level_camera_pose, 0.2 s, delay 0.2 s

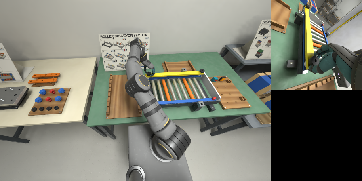R 96 527 519, -1 100 0, 82 0 -57, 35, tips 12 15 104, 20 63 105, 5 63 105. Base. Camera 1466, 0 82 57, 100 0 0
R524632380499600500582500443035t500500500i500500500m500500500 B500500500

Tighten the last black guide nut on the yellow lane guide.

R524632380500600500598501481037t500499500i500501500m500501500
